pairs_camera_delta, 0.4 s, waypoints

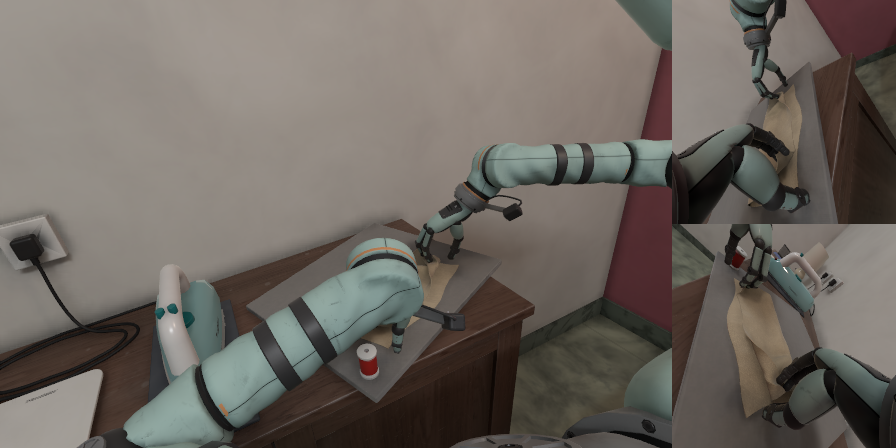R 208 63 715, 9 86 50, -100 8 3, 30, tips 12 18 105, 17 60 105, 3 60 105. L 95 162 546, 9 86 51, -18 51 -84, 46, tips 12 -10 104, 18 -69 105, 3 -69 105. Camera 1240, -14 -88 -44

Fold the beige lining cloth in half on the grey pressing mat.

R: position x=+23 y=-1 z=-18 rotation rx=-2.5 ry=+7.4 rz=+1.0 grip=+1 thumb thumb_x=+0 thumb_y=+0 thumb_z=+0 index index_x=+0 index_y=+0 index_z=+0 middle middle_x=+0 middle_y=+0 middle_z=+0 | L: position x=+5 y=-19 z=-19 rotation rx=-3.1 ry=+6.5 rz=+0.1 grip=+1 thumb thumb_x=+0 thumb_y=+0 thumb_z=+0 index index_x=+0 index_y=+0 index_z=+0 middle middle_x=+0 middle_y=+0 middle_z=+0
